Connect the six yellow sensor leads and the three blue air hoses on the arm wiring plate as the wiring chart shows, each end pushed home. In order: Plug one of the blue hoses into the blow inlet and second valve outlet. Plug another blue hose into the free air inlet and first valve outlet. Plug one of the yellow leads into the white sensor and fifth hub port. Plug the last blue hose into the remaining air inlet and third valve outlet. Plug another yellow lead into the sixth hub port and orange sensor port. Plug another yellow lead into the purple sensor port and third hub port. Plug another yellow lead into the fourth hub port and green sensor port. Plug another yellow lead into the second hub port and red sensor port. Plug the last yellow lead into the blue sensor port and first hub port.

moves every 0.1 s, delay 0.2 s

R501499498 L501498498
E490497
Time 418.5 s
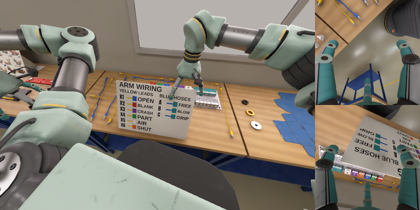C551 R533586343500600500406500535142t500418647i571541647m429541647e587528297 L377582315500600500594500465142t500582647i571459647m429459647e439537342 E521551

E466492
E438485
E422481
L501499499 E428482
E453488
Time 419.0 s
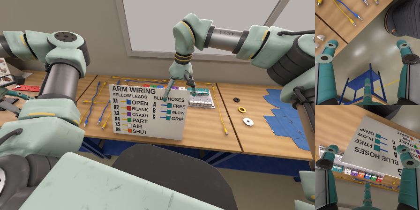C549 R516587346500600500402500521142t500418647i571541647m429541647e576529309 L366583295500600500598500479142t500582647i571459647m429459647e423538331 E512549

hold
hold
hold
hold
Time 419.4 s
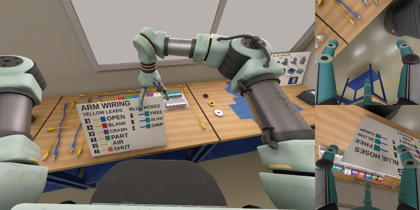C546 R492588346500600500400500500142t500418647i571541647m429541647e559530321 L356584265500600500600500499142t500582647i571459647m429459647e404539312 E500546

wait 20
R501493499t500506500i495497500m505497500 Lt500494500i495503500m505503500
R501487499t500512500i490494500m510494500 Lt500488500i489506500m511506500
R501475498t500511500i490494500m510494500 Lt500489500i490506500m510506500
R501464498t500509499i491495499m509495499 Lt500491500i491505500m509505500
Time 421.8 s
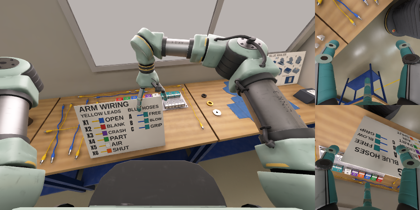C546 R492587346500600500400500500135t500425647i565538647m435538647e558529322 L356584264500600500600500500135t500576647i565462647m435462647e404539312 E500546

R501452498t500506500i491495500m509495500 Lt500494500i490506500m510506500
R501445498t500505500i490494500m510495500 Lt500495500i490506500m510506500
R503444497500498501500t500506500i490494500m510494500 L499499497t500495500i491505500m509505500
R506447496500496501500t500507500i490494500m510494500 L497500495t500493500i490506500m510506500
